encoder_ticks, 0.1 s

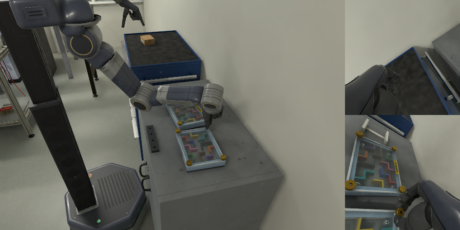R joints 18 39 39 75 15 -111 -93, 469 -401 58, 2 -1 -100, 66 75 1, 13, tips 15 31 124, 23 58 125, 7 60 125, -10 43 56, -22 42 51. L joints 87 93 -65 122 87 -77 30, 402 291 302, 0 0 -100, -99 12 0, 71, tips 15 12 123, 15 -104 124, 6 -44 74, -10 -41 66, -21 -39 60. Torso joints 691. Base. Camera 17 -979 643, 36 72 -60, 90 -44 0
2253,2488,2489,2901,2220,788,990,13,15,31,124,23,58,125,7,60,125,-10,43,56,-22,42,51,3040,3103,1305,3436,3043,1171,2390,71,15,12,123,15,-104,124,6,-44,74,-10,-41,66,-21,-39,60,691,0,0,2048

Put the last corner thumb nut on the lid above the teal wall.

2246,2473,2498,2921,2238,800,977,0,16,40,122,23,53,124,6,57,124,-11,43,56,-21,42,50,3040,3104,1305,3435,3043,1171,2390,71,15,13,123,15,-106,124,6,-44,75,-10,-41,66,-21,-39,60,691,0,0,2048
